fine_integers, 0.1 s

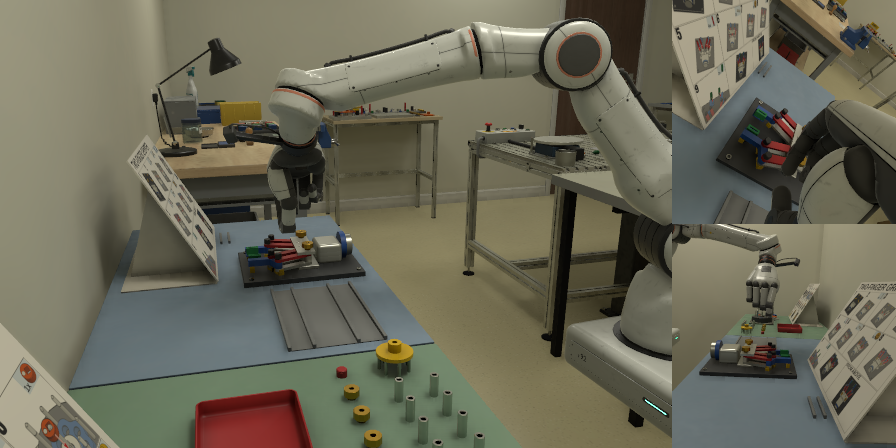R 641 -354 948, 0 0 -100, -13 -99 0, 5, tips 24 48 154, 25 86 157, 9 61 105, -14 57 94, -30 56 84. Base. Camera 853 691 1264, -28 -92 -28, -96 29 -2
64105,-35417,94773,31316,-2074,59,462,2442,4765,15425,2509,8578,15659,910,6135,10500,-1432,5704,9371,-3016,5558,8446,0,0,0

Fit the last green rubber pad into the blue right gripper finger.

done
